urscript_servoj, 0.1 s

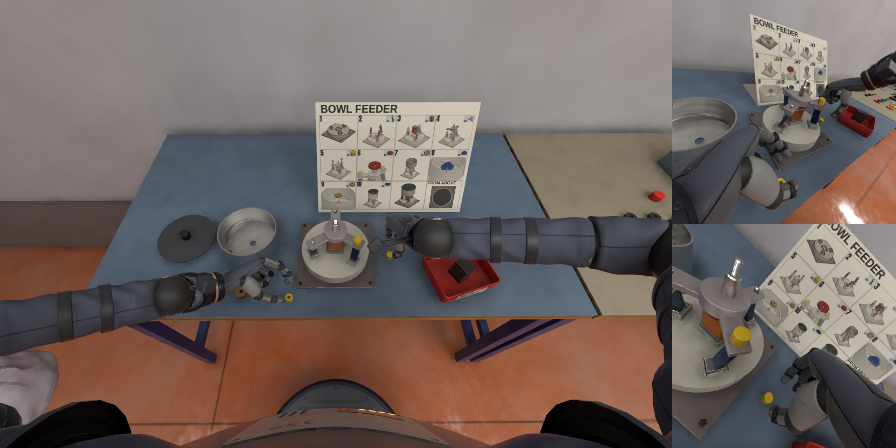R joints 66 45 -104 111 22 -58 82, 491 -143 58, 0 -1 -100, 98 17 0, 20, tips 15 23 124, 15 72 126, 7 44 74, -10 41 66, -21 39 60. L joints 39 65 -90 112 18 0 93, 373 119 68, -20 -74 -64, -97 26 0, 31, tips 15 -24 124, 24 -70 126, 7 -70 126, -10 -40 66, -21 -39 60. Torso joints 799. Base. Head 0 55. Camera 122 0 679, 57 0 -82, 0 -100 0
servoj([1.1495, 0.7856, -1.8091, 1.9384, 0.3817, -1.0078, 1.4278]) # right
rq_move(201) # right
set_thumb([0.015, 0.023, 0.124]) # right
set_index([0.015, 0.072, 0.126]) # right
set_middle([0.007, 0.044, 0.074]) # right
set_ring([-0.010, 0.041, 0.066]) # right
set_little([-0.021, 0.039, 0.060]) # right
servoj([0.6890, 1.1272, -1.5741, 1.9597, 0.3108, 0.0064, 1.6287]) # left
rq_move(173) # left
set_thumb([0.015, -0.024, 0.124]) # left
set_index([0.024, -0.070, 0.126]) # left
set_middle([0.007, -0.070, 0.126]) # left
set_ring([-0.010, -0.040, 0.066]) # left
set_little([-0.021, -0.039, 0.060]) # left
set_torso([0.799])
set_base([0.000, 0.000, 0.0000])
set_head([-0.0009, 0.9590])

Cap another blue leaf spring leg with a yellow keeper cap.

servoj([1.1500, 0.7851, -1.8086, 1.9381, 0.3841, -1.0065, 1.4274]) # right
set_thumb([0.015, 0.021, 0.125]) # right
set_index([0.015, 0.073, 0.126]) # right
set_middle([0.006, 0.043, 0.076]) # right
set_little([-0.022, 0.039, 0.060]) # right
set_middle([0.007, -0.071, 0.126]) # left
set_base([0.000, 0.000, -0.0003])
